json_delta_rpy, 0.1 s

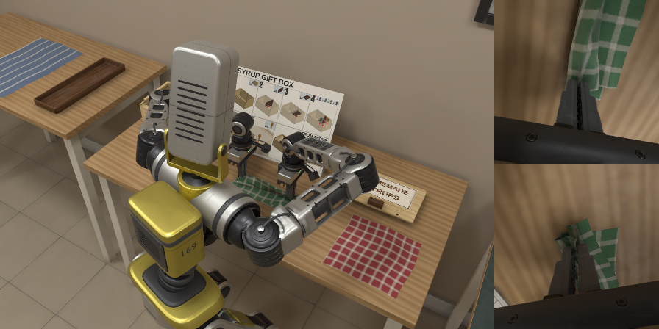R 402 5 49, 0 0 -100, -97 -25 0, 6. L 356 191 44, 0 0 -100, -97 -25 0, 2. Base. Camera -434 -689 1150, 50 54 -67, 73 -68 0

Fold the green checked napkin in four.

{"right": {"position": {"x": 5.4, "y": 1.1, "z": -6.3}}, "left": {"position": {"x": 5.3, "y": 1.9, "z": -5.1}, "grip": 0.04}}
